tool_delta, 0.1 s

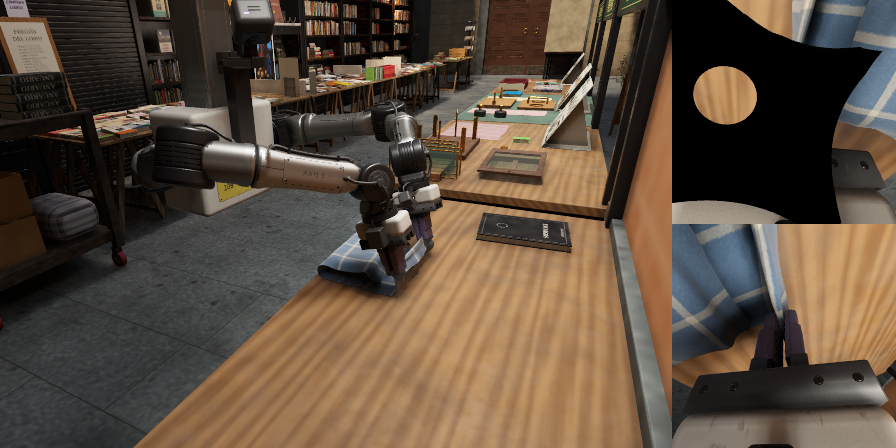R 104 415 736, 28 95 -16, 83 -32 -46, 7. L 187 413 879, 20 94 -29, -82 32 47, 3. Camera 472, -1 40 92, 100 3 0

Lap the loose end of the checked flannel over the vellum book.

R500489494492500500498 L500511493508500501502
